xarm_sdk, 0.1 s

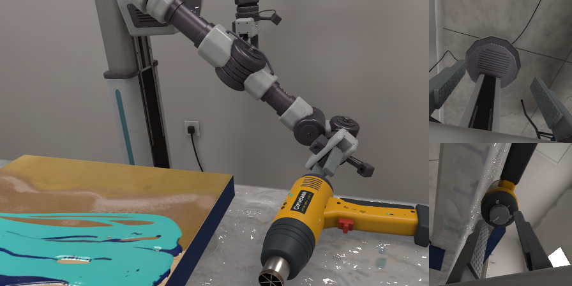R 555 -438 798, -13 -99 0, 64 -8 77, 40. L 309 -2 921, 0 0 -100, 0 -100 0, 104. Camera 609 -1075 1169, -35 84 -41, 94 34 -9
right.set_servo_cartesian([555.2, -438.1, 798.5, 90.0, 40.0, -7.2])
right.set_gripper_position(328)
left.set_servo_cartesian([308.8, -1.9, 920.7, -179.8, 0.1, 0.0])
left.set_gripper_position(850)

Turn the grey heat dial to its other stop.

right.set_servo_cartesian([560.2, -398.9, 805.8, 90.0, 40.0, -7.2])
right.set_gripper_position(331)
left.set_servo_cartesian([309.0, -1.2, 920.6, -179.9, 0.1, 0.0])
